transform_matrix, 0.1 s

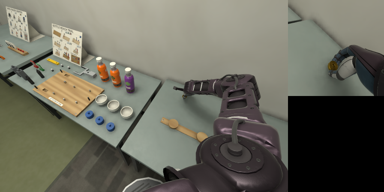R 435 -559 43, 0 0 -100, 50 -86 0, 22, tips 13 21 104, 20 57 105, 5 55 105, -8 33 51, -18 33 46. Base. Head -31 50. Camera 117 -43 689, 55 -33 -77, -51 -86 0
matrix: 0.864 0.504 0.001 0.435 0.504 -0.864 -0.004 -0.559 -0.001 0.004 -1.000 0.043; gripper: 0.022; thumb: 0.013 0.021 0.104; index: 0.020 0.057 0.105; middle: 0.005 0.055 0.105; ring: -0.008 0.033 0.051; little: -0.018 0.033 0.046
base: 0.000 0.000 0.000
head: -0.537 0.874

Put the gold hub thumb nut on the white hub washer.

matrix: 0.864 0.504 0.000 0.433 0.504 -0.864 -0.002 -0.559 -0.001 0.001 -1.000 0.089; gripper: 0.008; thumb: 0.014 0.035 0.100; index: 0.019 0.049 0.103; middle: 0.005 0.048 0.102; ring: -0.008 0.034 0.050; little: -0.017 0.033 0.045
